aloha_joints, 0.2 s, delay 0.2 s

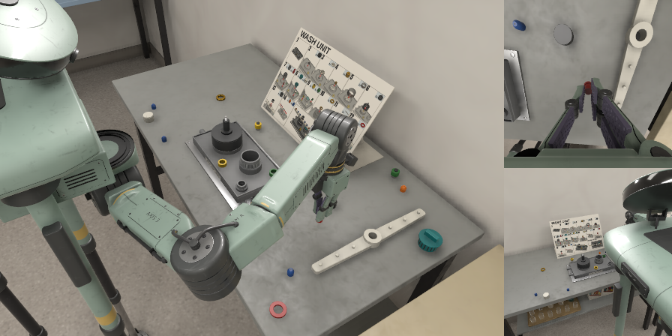R joints 83 103 -77 104 -75 99 17, 641 -234 89, 0 0 -100, 11 -99 0, 10. Torso joints 616. Base. Camera 189 -690 824, 36 63 -69, 87 -50 0
[1.451, 1.791, -1.352, 1.813, -1.303, 1.723, 0.300, 0.09, 0.616, 0.000, 0.000, 0.000]

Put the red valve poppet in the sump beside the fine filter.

[1.462, 1.836, -1.271, 2.024, -1.200, 1.712, 0.512, 0.05, 0.616, 0.000, 0.000, 0.000]
